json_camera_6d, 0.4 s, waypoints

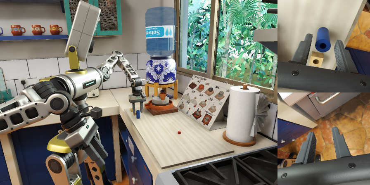R -111 199 556, 53 82 20, -5 26 -96, 31. L -6 131 1286, 4 96 27, -95 11 -28, 42. Base. Camera 531, -4 -96 -27
{"right": {"position": [-0.111, 0.199, 0.556], "rotation": [0.846, -0.501, -0.184, -0.053, 0.265, -0.963], "gripper": 0.031}, "left": {"position": [-0.006, 0.131, 1.286], "rotation": [0.303, 0.244, -0.921, -0.952, 0.115, -0.283], "gripper": 0.042}, "base": [0.000, 0.000, 0.000]}

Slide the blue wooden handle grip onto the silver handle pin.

{"right": {"position": [-0.111, 0.199, 0.556], "rotation": [0.846, -0.501, -0.184, -0.053, 0.265, -0.963], "gripper": 0.031}, "left": {"position": [-0.004, 0.146, 1.290], "rotation": [0.303, 0.243, -0.922, -0.952, 0.115, -0.282], "gripper": 0.042}, "base": [0.000, 0.000, 0.000]}
